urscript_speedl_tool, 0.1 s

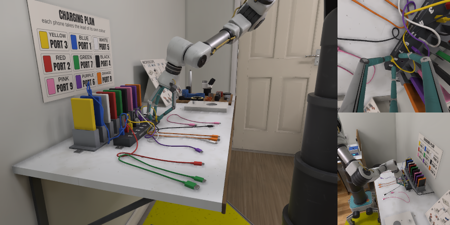R -59 244 889, -35 91 21, -89 -40 24, 31, tips 0 -14 201, 23 10 200, -22 13 199. Base. Camera 286, 0 25 97, 100 2 0

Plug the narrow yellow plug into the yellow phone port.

speedl(in_tool([0.000, 0.000, 0.000, 0.00, 0.00, 0.00]), a=5)
rq_move(233)
set_thumb([0.000, 0.000, 0.000])
set_index([0.000, 0.000, 0.000])
set_middle([0.000, 0.000, 0.000])
set_base([0.000, 0.000, 0.00])
